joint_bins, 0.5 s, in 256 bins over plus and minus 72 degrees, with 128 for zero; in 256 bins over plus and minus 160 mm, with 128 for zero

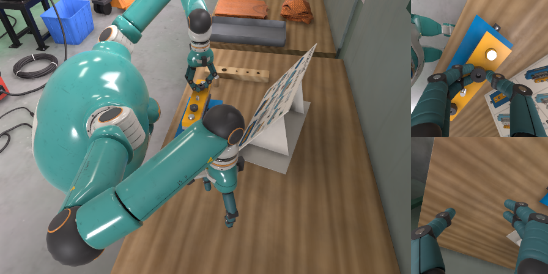R joints 127 130 -77 121 115 -110 -74, 286 -464 213, 0 -1 -100, -11 99 -1, 86, tips 0 -52 145, 12 51 147, -12 51 147. L joints 145 55 -90 120 -58 79 98, 352 40 174, 0 0 -100, 99 13 0, 18, tips 0 18 144, 12 -17 146, -12 -17 146. Torso joints 406. Base. Camera 178 -807 784, 15 69 -71, 97 -23 -1

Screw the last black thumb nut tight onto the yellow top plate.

128 128 128 128 128 128 128 175 128 128 128 128 128 128 128 128 128 115 127 144 128 121 138 29 5 128 125 126 128 130 128 128 129 127 128 128 128 128
